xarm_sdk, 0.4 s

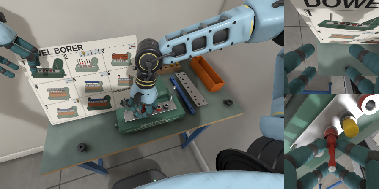R 342 -86 900, -13 13 -98, -71 -70 1, 8, tips 19 -12 130, 19 12 131, -19 4 128, -19 -7 128. L 510 240 1054, 0 0 -100, 0 -100 0, 45, tips 19 30 131, 19 -30 131, -19 -30 131, -19 30 131. Base. Head -17 52. Camera 126 -21 1295, 59 -18 -79, -29 -96 0
right.set_servo_cartesian([342.5, -85.8, 899.6, 179.7, 10.4, -45.6])
right.set_gripper_position(64)
right.move_thumb(18.8, -12.2, 130.3)
right.move_index(18.6, 12.4, 130.9)
right.move_middle(-18.6, 4.4, 127.7)
right.move_ring(-18.6, -7.3, 128.2)
left.set_servo_cartesian([509.6, 240.0, 1054.5, 180.0, 0.1, 0.0])
left.set_gripper_position(341)
left.move_thumb(18.6, 30.5, 131.1)
left.move_index(18.6, -30.5, 131.3)
left.move_middle(-18.6, -30.5, 131.3)
left.move_ring(-18.6, 30.2, 131.1)
base.move(0.0, 0.0, 0.0)
head.move(-16.9, 51.9)

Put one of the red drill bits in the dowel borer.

right.set_servo_cartesian([343.1, -86.3, 900.7, 179.7, 10.3, -45.7])
right.set_gripper_position(130)
right.move_thumb(18.9, -16.7, 130.4)
right.move_index(18.6, 16.9, 131.1)
right.move_middle(-18.6, 13.8, 129.0)
right.move_ring(-18.6, -15.9, 129.6)
left.set_servo_cartesian([509.6, 240.1, 1054.3, 180.0, 0.1, 0.0])
left.set_gripper_position(340)
left.move_thumb(18.6, 30.4, 130.3)
left.move_index(18.6, -30.8, 131.4)
left.move_middle(-18.6, -30.8, 131.4)
left.move_ring(-18.6, 30.9, 131.4)
head.move(-16.8, 52.0)
